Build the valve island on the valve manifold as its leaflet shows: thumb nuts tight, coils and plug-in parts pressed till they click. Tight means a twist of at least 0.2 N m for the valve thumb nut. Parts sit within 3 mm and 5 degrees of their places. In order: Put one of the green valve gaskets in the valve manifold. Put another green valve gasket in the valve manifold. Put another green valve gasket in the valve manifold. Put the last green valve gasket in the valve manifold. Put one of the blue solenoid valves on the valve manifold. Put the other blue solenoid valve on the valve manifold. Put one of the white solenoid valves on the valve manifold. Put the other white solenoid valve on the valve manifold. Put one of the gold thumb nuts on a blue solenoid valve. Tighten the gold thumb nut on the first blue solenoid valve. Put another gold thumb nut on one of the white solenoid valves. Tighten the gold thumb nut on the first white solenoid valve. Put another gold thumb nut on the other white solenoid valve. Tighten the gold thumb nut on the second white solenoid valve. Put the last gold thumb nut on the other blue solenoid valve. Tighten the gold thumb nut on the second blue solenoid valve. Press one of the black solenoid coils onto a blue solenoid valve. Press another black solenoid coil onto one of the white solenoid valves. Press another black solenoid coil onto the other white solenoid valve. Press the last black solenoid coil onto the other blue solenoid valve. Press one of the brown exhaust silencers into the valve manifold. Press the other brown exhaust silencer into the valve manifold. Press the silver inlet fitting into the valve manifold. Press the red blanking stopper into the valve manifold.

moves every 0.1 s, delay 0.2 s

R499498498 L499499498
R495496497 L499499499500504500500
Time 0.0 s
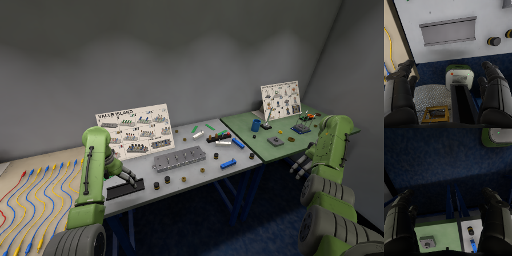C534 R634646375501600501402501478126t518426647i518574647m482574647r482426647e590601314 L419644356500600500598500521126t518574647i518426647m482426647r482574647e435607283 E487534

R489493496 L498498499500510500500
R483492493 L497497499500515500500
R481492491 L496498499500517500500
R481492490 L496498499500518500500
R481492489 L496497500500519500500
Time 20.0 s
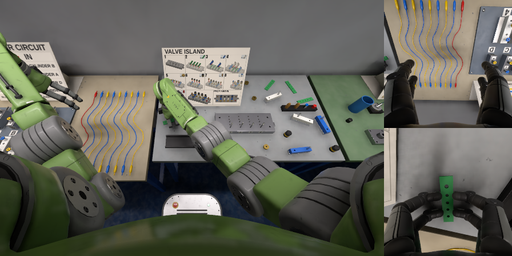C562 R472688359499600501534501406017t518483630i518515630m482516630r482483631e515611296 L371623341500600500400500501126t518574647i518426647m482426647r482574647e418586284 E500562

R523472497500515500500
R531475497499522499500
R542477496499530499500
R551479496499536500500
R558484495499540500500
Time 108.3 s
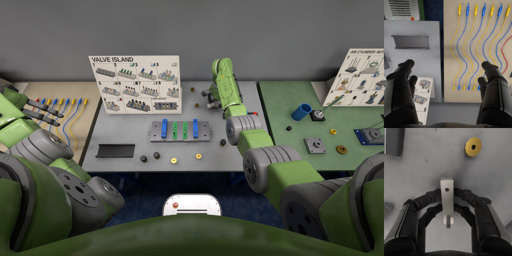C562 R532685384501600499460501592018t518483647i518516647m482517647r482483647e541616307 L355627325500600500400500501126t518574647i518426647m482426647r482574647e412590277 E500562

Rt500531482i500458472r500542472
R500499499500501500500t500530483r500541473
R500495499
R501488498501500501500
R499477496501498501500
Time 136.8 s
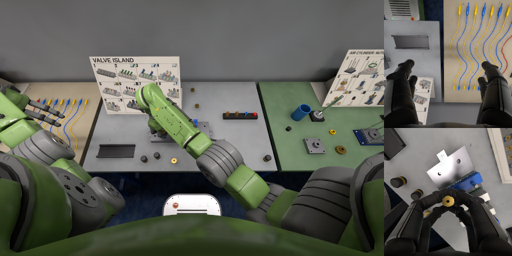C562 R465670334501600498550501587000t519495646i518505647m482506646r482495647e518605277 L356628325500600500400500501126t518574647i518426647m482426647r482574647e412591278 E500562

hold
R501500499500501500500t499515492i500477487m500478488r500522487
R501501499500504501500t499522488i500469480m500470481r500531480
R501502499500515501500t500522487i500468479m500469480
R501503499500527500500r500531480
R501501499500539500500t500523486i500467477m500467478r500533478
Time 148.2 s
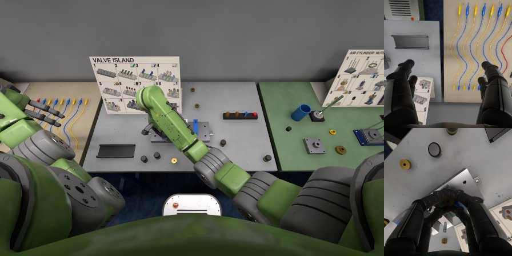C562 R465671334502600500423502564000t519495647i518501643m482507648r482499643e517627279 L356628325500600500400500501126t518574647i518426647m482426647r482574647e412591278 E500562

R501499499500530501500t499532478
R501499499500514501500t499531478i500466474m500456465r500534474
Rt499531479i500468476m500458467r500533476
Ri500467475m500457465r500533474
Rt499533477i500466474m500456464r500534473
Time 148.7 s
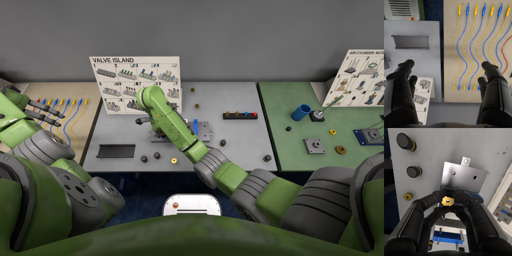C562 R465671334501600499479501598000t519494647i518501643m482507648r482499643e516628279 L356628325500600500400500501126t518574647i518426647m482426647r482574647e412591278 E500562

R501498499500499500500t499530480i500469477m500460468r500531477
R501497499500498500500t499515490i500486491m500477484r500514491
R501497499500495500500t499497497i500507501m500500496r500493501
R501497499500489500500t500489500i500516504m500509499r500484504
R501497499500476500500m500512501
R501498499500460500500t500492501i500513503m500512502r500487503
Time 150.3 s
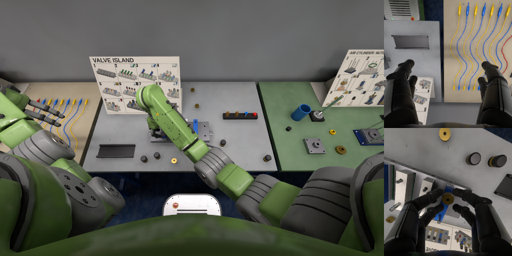C562 R465670334501600501412501453018t519484647i518517647m482517646r482483647e517624279 L356628325500600500400500501126t518574647i518426647m482426647r482574647e412591278 E500562

R501499499500445500500
R501499499500445500500
R501499499500446500500
R502499498500445501500
R502500498500445501500
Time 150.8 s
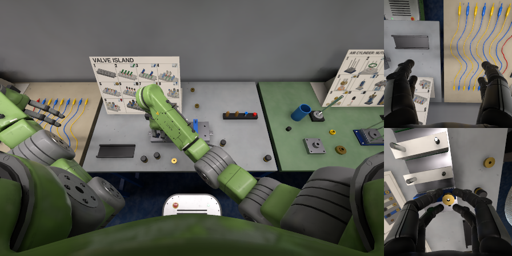C562 R465670334500600501495501400017t519484647i518517647m482517646r482483647e517621279 L356628325500600500400500501126t518574647i518426647m482426647r482574647e412591278 E500562

R501499499501445500500
R501499499500446500500
R501499500500445500500
R501499499500445500500
R501499499500446500500
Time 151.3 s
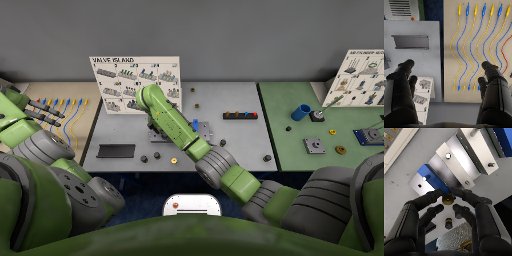C562 R465670334499600499584501445017t519484647i518517647m482517646r482483647e517617278 L356628325500600500400500501126t518574647i518426647m482426647r482574647e412591278 E500562

R501499499500445501500
R501499499500445501500
R501500498500446500500
R501501498500446500500
R501501499500449501500
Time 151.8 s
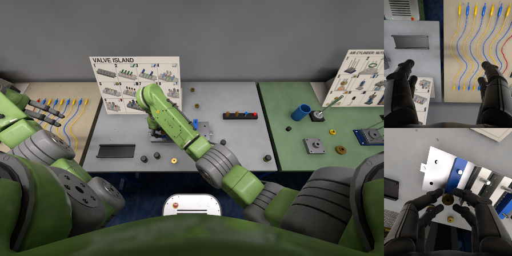C562 R465670334500600498589501545017t519484647i518517647m482517646r482483647e518614278 L356628325500600500400500501126t518574647i518426647m482426647r482574647e412591278 E500562

R501501500500456501500
R501501500500470500500
R501500499500487500500
R501499499501497500500
hold
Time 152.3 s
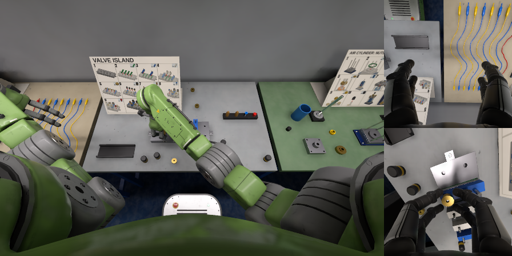C562 R465671334501600498525502597017t519484647i518517647m482517646r482483647e518611278 L356628325500600500400500501126t518574647i518426647m482426647r482574647e412591278 E500562

hold
Rt500506500i500495500m500495500r500505500
hold
Rt500506500i500495500m500495500r500505500
Rt500506500i500495500m500495500r500505500
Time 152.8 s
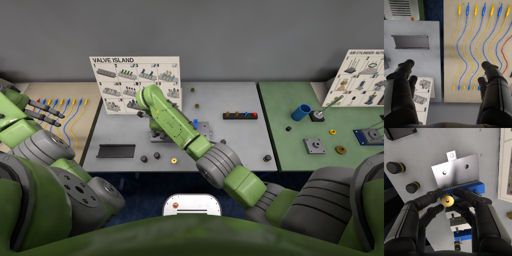C562 R465671334501600499523501597015t519485647i518516647m482516646r482484647e518611277 L356628325500600500400500501126t518574647i518426647m482426647r482574647e412591278 E500562

Rt500506500i500495500m500495500r500505500
Ri500495500m500495500r500506500
R501499499500502500500i500495500m500495500r500501500
R501499499500504500500t500507497i500492496m500492497r500509496
R501500499500512501500t500517491i500477487m500478488r500523487
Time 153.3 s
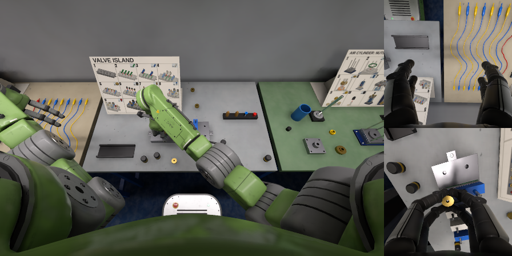C562 R465671334501600499523501597000t519494647i518509647m482508647r482491647e518611277 L356628325500600500400500501126t518574647i518426647m482426647r482574647e412591278 E500562

R501500499500523501500t500524485i500467478m500469479r500533478
R501499499500534500500i500469480m500470480r500531480
R500499499500545500500t499525485i500467478m500469479r500532479
R500498499500551500500t499525484i500466476m500466476r500535476
R501498499500553500500t499527481i500463472m500463472r500538472
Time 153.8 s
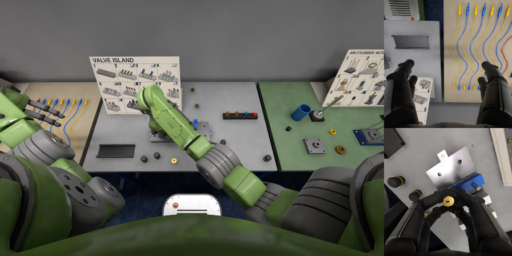C562 R465672334500600499554501584000t519498646i518504645m482505645r482495645e518612277 L356628325500600500400500501126t518574647i518426647m482426647r482574647e412591278 E500562

R501499499500553500500t499528479i500462470m500461469r500539469
R501499499500553500500m500463471r500537470
R501499499500554500500
R501498499500553500500i500463471
R501498499500553500500r500537471
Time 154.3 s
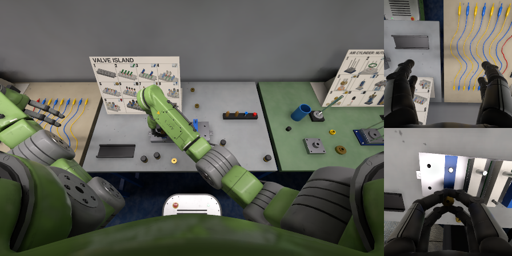C562 R465672334499600499600501501000t519497646i518503644m482503645r482497645e518616278 L356628325500600500400500501126t518574647i518426647m482426647r482574647e412591278 E500562

R500499499500553500500
R500499499500553500500
R501498499500554500500
R501499499500553500500
R500499500500553500500
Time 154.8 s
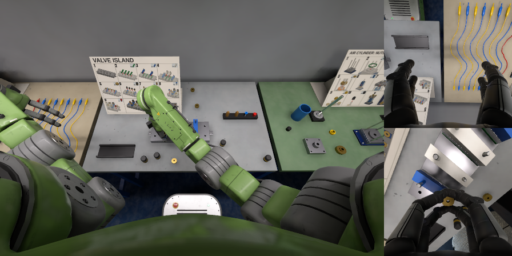C562 R465672334498600500554501416000t519497646i518502644m482504645r482497645e518620278 L356628325500600500400500501126t518574647i518426647m482426647r482574647e412591278 E500562

R501498499500553500500
R501498499500553500500
R501499499500553500500
R501499499500553500500i500464472
R501499499500554500500t500531479
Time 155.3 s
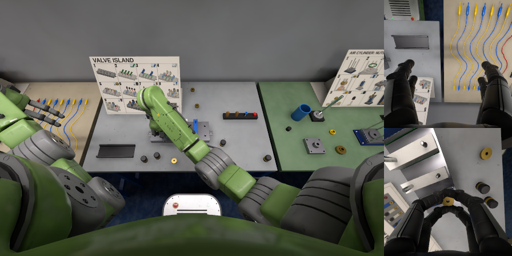C562 R465672334499600501457501410000t519496646i518502644m482504645r482498644e517623278 L356628325500600500400500501126t518574647i518426647m482426647r482574647e412591278 E500562

R501499499500554500500m500461469
R501499499500553500500r500535472
R501498499500553500500
R501499499500553501500
R501499499500553501500t499533477
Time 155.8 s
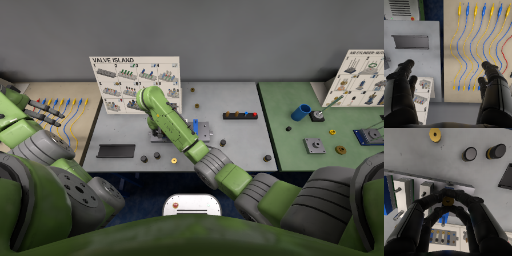C562 R465672334501600501401501488000t519494647i518502644m482505646r482499644e517626279 L356628325500600500400500501126t518574647i518426647m482426647r482574647e412591278 E500562

R501498499500553500500t499531478
R501499499500553500500
R501498499500550500500i500465473
R501498499500543500500
R501499499500530500500t499533477
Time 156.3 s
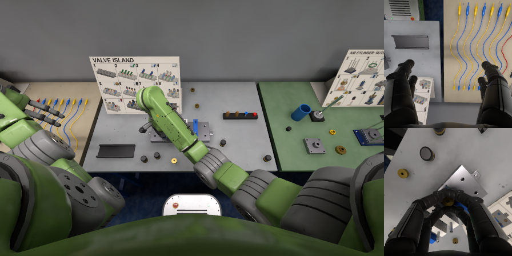C562 R465672334502600500437501578000t519495647i518501643m482506646r482499644e516628279 L356628325500600500400500501126t518574647i518426647m482426647r482574647e412591278 E500562

R501499499500514501500t499533477
Rt500531479i500468476m500461471r500532476
Rt500526485i500475484m500468479r500525484
Rt499525485r500524484
R501498499t499523487i500478487m500471482r500521487
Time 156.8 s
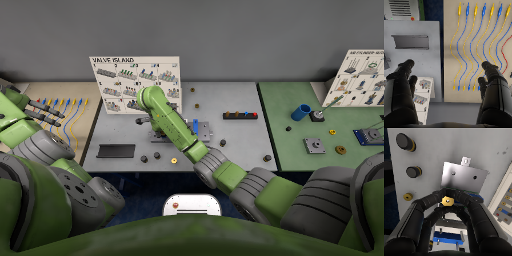C562 R465672334501600499478501598000t519494648i518501643m482507647r482500643e516629279 L356628325500600500400500501126t518574647i518426647m482426647r482574647e412591278 E500562

R501497499500498500500t499510493i500492495m500485491r500507495
R501497499501494500500t500496498i500509502m500502498r500491502
R501496498501489500500t500489499i500516503m500508499r500485503
R501497498500477500500t500488501i500516504
R501499498500460499500t500493501i500511502r500489502
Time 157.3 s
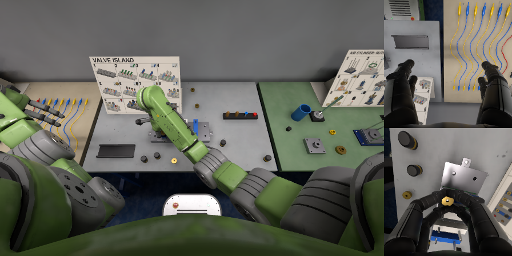C562 R465671334501600500472500596000t519492645i518504644m482509646r482496644e516629279 L356628325500600500400500501126t518574647i518426647m482426647r482574647e412591278 E500562

R501499499500449499500i500504501r500495501
R501500499500446500500i500501500r500498500
R501500499500445500500t500501500i500499500
R501499499500445500500r500501500
R501499499500445500500
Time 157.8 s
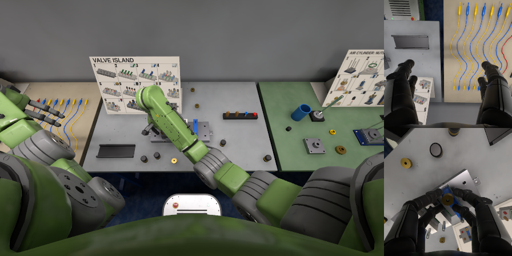C562 R465671334501600501410501544019t519483647i518517647m482516646r482483646e516627279 L356628325500600500400500501126t518574647i518426647m482426647r482574647e412591278 E500562

R501499499500446500500
R501499499500446500500
R501500499500445500500
R501499499500445500500
R501499499500446500500
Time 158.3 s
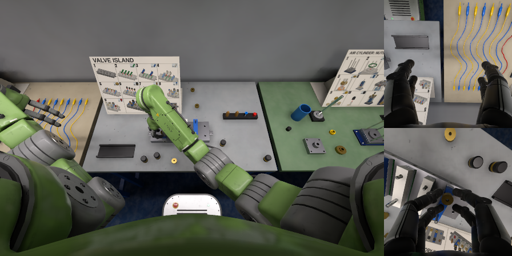C562 R465671334500600501417501444017t519484646i518516647m482516646r482484647e517625279 L356628325500600500400500501126t518574647i518426647m482426647r482574647e412591278 E500562

R501499499501446500500
R501499499501445500500
R501500499500445500500
R501499499500445500500
R501499499500445500500
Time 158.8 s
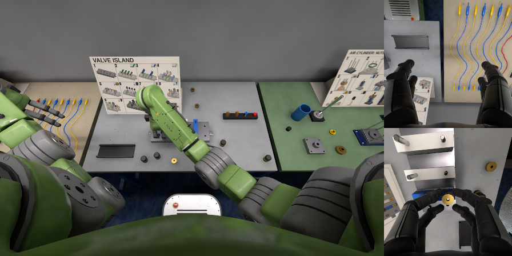C562 R465671334499600501506501400017t519484646i518516647m482516646r482484647e517622278 L356628325500600500400500501126t518574647i518426647m482426647r482574647e412591278 E500562

R502500498500445500500
R502499499501446500500
R501499499501446500500
R501499499500445500500
R501499499500445500500
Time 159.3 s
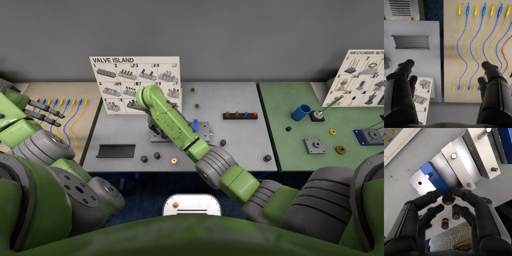C562 R465671334499600500589501454017t519484646i518516647m482516646r482484647e518619278 L356628325500600500400500501126t518574647i518426647m482426647r482574647e412591278 E500562

R501499499500445500500
R501499499500446500500
R501500499500446500500
R501501499500445500500
R502501499500449500500
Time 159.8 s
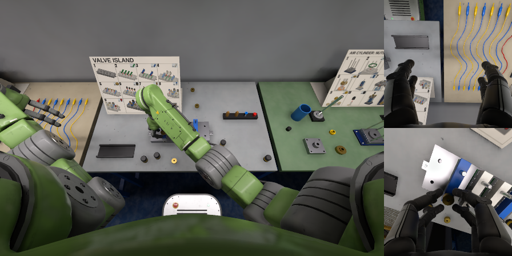C562 R465671334500600499584501554017t519484646i518516647m482516646r482484647e518615277 L356628325500600500400500501126t518574647i518426647m482426647r482574647e412591278 E500562

R502501498500457500500
R501501498500470500500
R500500499500487500500
hold
R501499500500500501500
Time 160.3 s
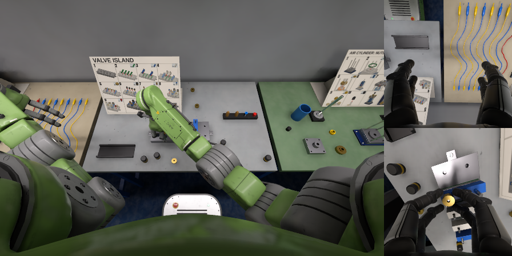C562 R465672333501600499524501597017t519484646i518516647m482516646r482484647e518612277 L356628325500600500400500501126t518574647i518426647m482426647r482574647e412591278 E500562

hold
hold
Rt500505500i500495500m500496500r500505500
hold
Rt500505500i500495500m500496500r500505500
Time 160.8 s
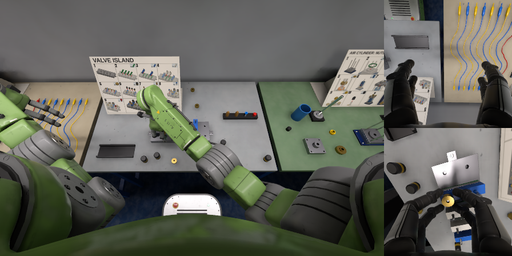C562 R465672334500600499523501597016t519484647i518516647m482516646r482484647e518612277 L356628325500600500400500501126t518574647i518426647m482426647r482574647e412591278 E500562

Rt500505500i500495500m500495500r500505500
Rt500505500i500495500r500505500
Rt500505500i500495500m500495500r500505500
Rt500504500i500495500m500495500r500500499
Rm500495500
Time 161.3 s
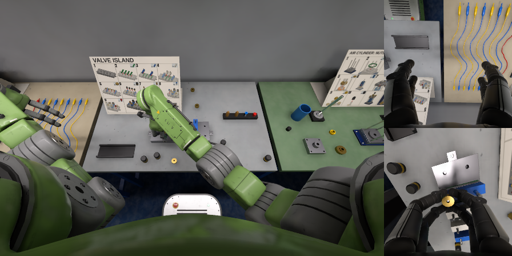C562 R465672334500600499523501597000t519493647i518508647m482510647r482491647e518612277 L356628325500600500400500501126t518574647i518426647m482426647r482574647e412591278 E500562

R501499499500501500500t500509496i500486493m500487494r500515494
R501499499500504500500t500516492i500477487m500479488r500525489
R501499499500512500500t500517490i500475485m500478486r500525487
R501499499500523500500t500520489i500472483m500474484r500527484
R501499499500535500500t499522486i500468479m500470480r500531480
